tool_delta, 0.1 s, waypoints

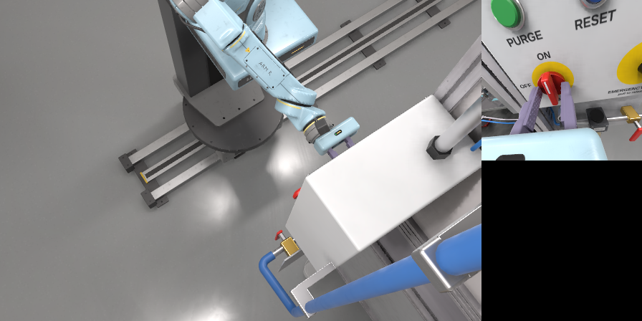R 235 1103 348, 56 -1 -83, -83 0 -56, 32. Camera 2297, 0 95 31, 100 0 0

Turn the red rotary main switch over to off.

R499500499
